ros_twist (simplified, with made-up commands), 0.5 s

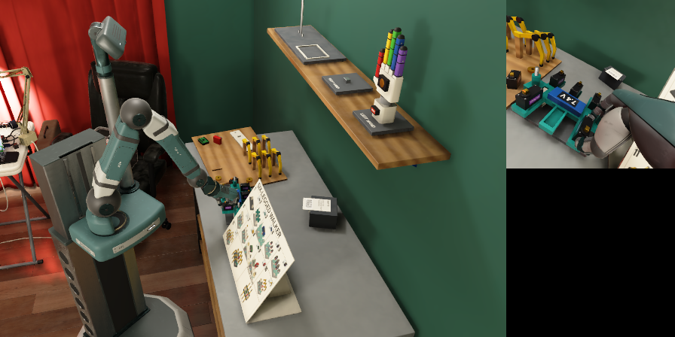R 240 428 82, -18 17 -97, 70 71 -1, 21, tips 16 22 124, 16 71 125, 6 45 63. Base. Camera 1204 -580 1258, -52 63 -58, 77 64 0

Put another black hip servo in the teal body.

twist: {linear: {x: 0.000, y: 0.000, z: 0.000}, angular: {x: 0.00, y: 0.00, z: 0.00}}
gripper: {position: 0.025}
thumb: {thumb_x: -0.001, thumb_y: -0.044, thumb_z: 0.010}
index: {index_x: -0.004, index_y: 0.046, index_z: 0.010}
middle: {middle_x: 0.000, middle_y: 0.000, middle_z: 0.000}
cmd_vel: {linear: {x: 0.000, y: 0.000}, angular: {z: 0.000}}
